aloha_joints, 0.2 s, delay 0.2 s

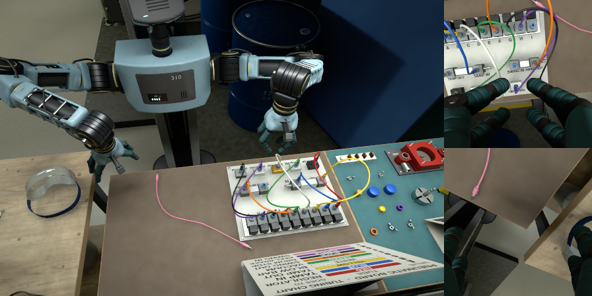R joints 138 44 -122 113 127 -92 117, 374 -186 1074, -17 -10 -98, 50 -86 0, 112, tips 19 -65 131, 19 66 131, -19 66 131, -19 -66 131. L joints 117 62 -83 99 -74 112 -57, 444 297 1175, 11 -2 -99, -15 -99 0, 17, tips 19 16 131, 19 -17 131, -19 -17 131, -19 17 131. Torso joints 681. Base. Camera 853 59 1786, -56 11 -82, 16 99 3
[2.049, 1.074, -1.444, 1.733, -1.297, 1.963, -0.988, 0.15, 0.019, 0.016, 0.131, 0.019, -0.017, 0.131, -0.019, -0.017, 0.131, -0.019, 0.017, 0.131, 2.402, 0.761, -2.123, 1.975, 2.214, -1.612, 2.047, 1.00, 0.019, -0.065, 0.131, 0.019, 0.066, 0.131, -0.019, 0.066, 0.131, -0.019, -0.066, 0.131, 0.681, 0.000, 0.000, 0.000]

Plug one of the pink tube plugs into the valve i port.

[2.077, 0.999, -1.502, 1.759, -1.229, 1.943, -0.883, 0.15, 0.019, 0.017, 0.131, 0.019, -0.017, 0.131, -0.019, -0.017, 0.131, -0.019, 0.017, 0.131, 2.398, 0.825, -2.108, 1.991, 2.184, -1.609, 1.920, 0.76, 0.019, -0.049, 0.131, 0.019, 0.051, 0.132, -0.019, 0.049, 0.131, -0.019, -0.049, 0.131, 0.680, 0.000, 0.000, 0.000]
